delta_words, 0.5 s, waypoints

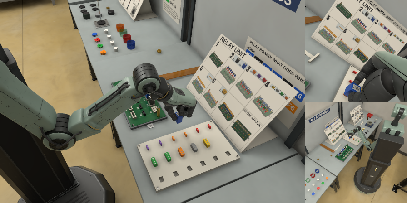R 93 654 584, 2 100 0, 94 -2 35, 4, tips 19 41 148, 22 74 150, 8 54 76, -13 50 68. Base. Camera 784, 0 71 71, 100 1 0

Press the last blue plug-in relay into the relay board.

R left 67 up 13 away 103 ccw 1 tipleft 1 close 4t506532486i505468485m500500501r500501500
